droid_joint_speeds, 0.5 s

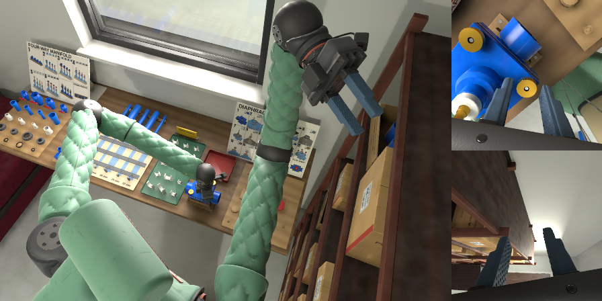R joints 86 -10 -2 106 40 90 73, 423 -305 1091, -63 -76 -13, 4 -20 98, 40. L joints 80 38 -114 118 -113 68 -146, 582 99 120, 0 0 -100, -79 -61 0, 34. Torso joints 844. Base. Camera 46 -250 1482, 49 23 -84, 44 -90 1

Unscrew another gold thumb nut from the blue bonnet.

[0.01, 0.00, 0.00, 0.00, 0.00, 0.00, 0.00, 0.63, 0.00, 0.00, -0.01, 0.00, 0.00, -0.01, 0.01, 0.69, -0.002, 0.000, 0.000, 0.000]
